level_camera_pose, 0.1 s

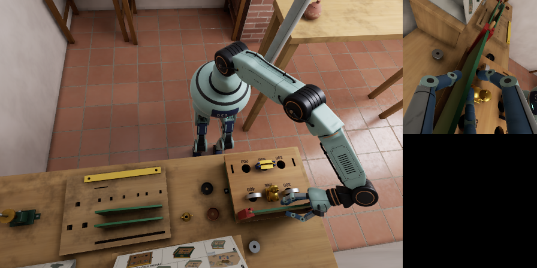R 392 868 120, -76 65 -10, -14 -1 99, 34, tips 0 -26 147, 22 13 146, -21 12 146. Base. Camera 1870, 6 90 43, 100 -7 0
R598717280424565490486499599034t500500500i500500500m500500500 B500500500

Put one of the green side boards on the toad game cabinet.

R601714281424565489486499599035i501501500m499501500
